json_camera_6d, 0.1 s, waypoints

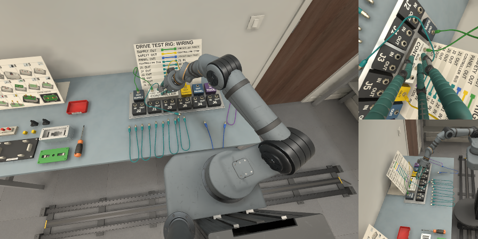R -107 -178 965, -49 11 86, -85 -26 -45, 25. Base. Head -8 62. Camera 901, 0 -47 -88
{"arm": {"position": [-0.107, -0.178, 0.965], "rotation": [-0.176, 0.960, -0.218, -0.853, -0.259, -0.454], "gripper": 0.025}, "base": [0.000, 0.000, 0.000], "head": [-0.141, 1.082]}

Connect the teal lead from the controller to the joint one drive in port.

{"arm": {"position": [-0.101, -0.171, 0.950], "rotation": [-0.060, 0.941, -0.334, -0.859, -0.219, -0.463], "gripper": 0.024}, "base": [0.000, 0.000, 0.000], "head": [-0.158, 1.079]}
